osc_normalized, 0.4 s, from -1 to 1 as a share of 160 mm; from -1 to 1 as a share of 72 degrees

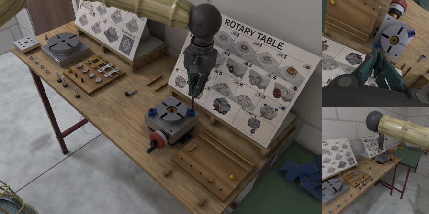R 771 -588 1038, 0 0 -100, -8 100 0, 4. Base. Camera 181 -946 1650, 53 45 -71, 65 -76 0

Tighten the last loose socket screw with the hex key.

[-0.003, 0.010, 0.009, -0.002, 0.001, 0.056, 1.00, 0.000, 0.000, 0.000]
